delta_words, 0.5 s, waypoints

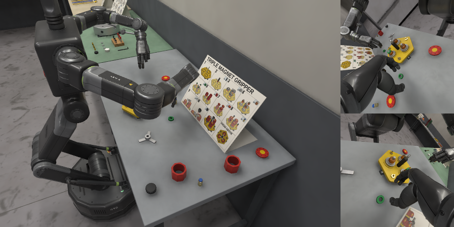R -15 684 889, 0 100 0, -83 -1 56, 47, tips 15 16 124, 24 77 126, 6 77 125, -10 41 66, -22 39 59. L -177 635 1209, 0 100 0, -15 0 99, 46, tips 15 -17 124, 24 -77 126, 6 -77 126, -10 -40 66, -21 -39 59. Base. Camera 1597, 0 65 76, 100 0 0

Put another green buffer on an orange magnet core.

R right 19 down 50 near 24 cw 2 close 1t500500500i500500500m500500500r500500500l500500500 L right 0t500500500i500500500m500500500r500500500l499500499 B500500500
